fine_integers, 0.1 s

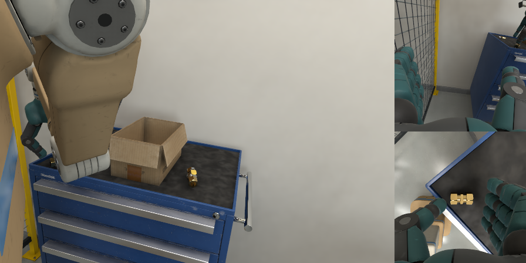R 593 -215 1027, 16 -6 -99, 12 -99 8, 73, tips 0 -40 180, 43 58 184, 14 58 184, -14 58 184, -43 58 184. L 562 337 995, 70 -71 -7, -69 -70 18, 156, tips 0 97 180, 43 -93 183, 14 -93 183, -14 -93 183, -43 -93 183. Camera -247 -195 1381, 78 -54 -32, -53 -84 11
59325,-21547,102655,30545,1945,2369,7301,0,-4044,18045,4273,5836,18354,1424,5836,18354,-1425,5836,18354,-4273,5836,18354,56230,33658,99473,18350,-5766,15822,15640,0,9662,18022,4273,-9340,18342,1425,-9340,18342,-1424,-9340,18342,-4273,-9340,18342

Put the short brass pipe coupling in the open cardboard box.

59432,-21598,101374,30602,1970,1533,7352,0,-4088,18046,4273,5783,18359,1424,5783,18359,-1424,5783,18359,-4273,5783,18359,56306,33621,99460,18346,-5781,15830,15640,0,9663,18022,4273,-9339,18342,1424,-9339,18342,-1424,-9339,18342,-4273,-9339,18342
